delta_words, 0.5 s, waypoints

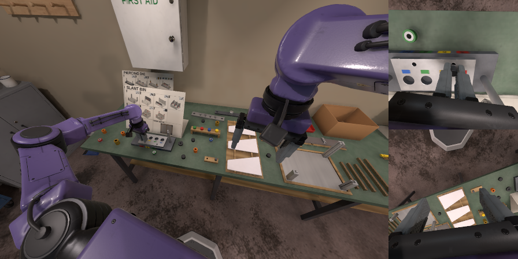R 152 262 188, 0 100 0, -92 0 39, 94. L -310 621 518, 0 100 0, -93 0 37, 12. Base. Head 23 46. Camera 684, 0 72 69, 100 0 0

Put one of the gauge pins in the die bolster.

L down 9 tipaway 0 close 12
